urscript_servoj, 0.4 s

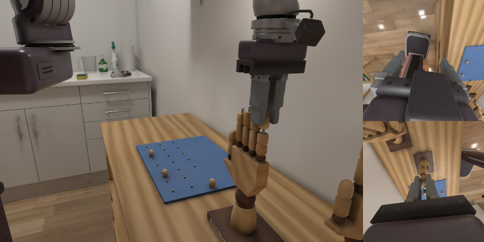R joints 118 43 19 70 0 49 -132, -172 -621 274, 0 0 -100, -24 97 0, 16. L joints -39 17 36 94 0 33 39, 346 -48 276, 0 0 -100, 0 -100 0, 94. Torso joints 845. Base. Camera -555 -450 394, 95 -7 -31, -8 -100 0
servoj([2.0643, 0.7436, 0.3234, 1.2252, 0.0006, 0.8526, -2.3081]) # right
rq_move(210) # right
servoj([-0.6863, 0.2948, 0.6305, 1.6424, 0.0008, 0.5715, 0.6855]) # left
rq_move(0) # left
set_torso([0.845])
set_base([0.000, 0.000, 0.0000])

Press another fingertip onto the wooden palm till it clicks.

servoj([2.0656, 0.7510, 0.3239, 1.2208, 0.0017, 0.8504, -2.3099]) # right
rq_move(254) # right
servoj([-0.6870, 0.2955, 0.6300, 1.6414, 0.0004, 0.5726, 0.6865]) # left
set_base([0.000, 0.000, -0.0002])
